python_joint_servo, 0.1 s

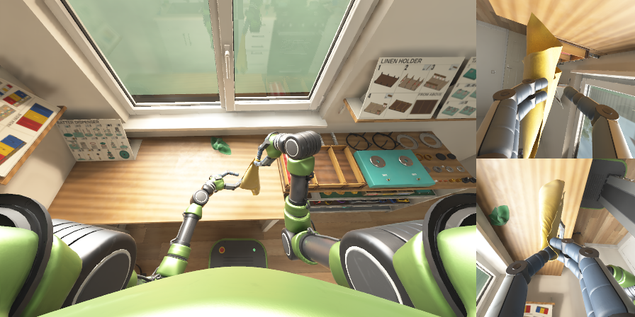R joints -8 4 141 18 -99 -164, 439 -86 1215, 0 37 -93, -98 -17 -7, 0, tips 0 -5 145, 12 0 146, -12 3 148. L joints -11 -19 100 66 -18 -169, 462 2 997, 33 -89 -31, 93 36 -7, 24, tips 0 21 146, 12 -20 147, -12 -20 147. Torso joints 787. Base. Head 0 58. Camera 101 0 1779, 53 0 -85, 0 -100 0
right.servo_j([-0.138, 0.073, 2.465, 0.311, -1.735, -2.863])
right.gripper.move(0.000)
right.move_thumb(0.000, -0.005, 0.145)
right.move_index(0.012, 0.000, 0.146)
right.move_middle(-0.012, 0.003, 0.148)
left.servo_j([-0.186, -0.330, 1.740, 1.156, -0.318, -2.945])
left.gripper.move(0.024)
left.move_thumb(0.000, 0.021, 0.146)
left.move_index(0.012, -0.020, 0.147)
left.move_middle(-0.012, -0.020, 0.147)
torso.move(0.787)
base.move(0.000, 0.000, 0.000)
head.move(-0.001, 1.013)

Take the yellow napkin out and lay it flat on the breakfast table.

right.servo_j([-0.138, 0.073, 2.465, 0.311, -1.735, -2.864])
right.move_thumb(0.000, 0.024, 0.125)
right.move_index(0.012, -0.023, 0.132)
right.move_middle(-0.012, -0.022, 0.132)
left.servo_j([-0.227, -0.319, 1.730, 1.107, -0.281, -2.887])
left.move_thumb(0.000, 0.022, 0.145)
left.move_index(0.012, -0.020, 0.146)
left.move_middle(-0.012, -0.020, 0.146)
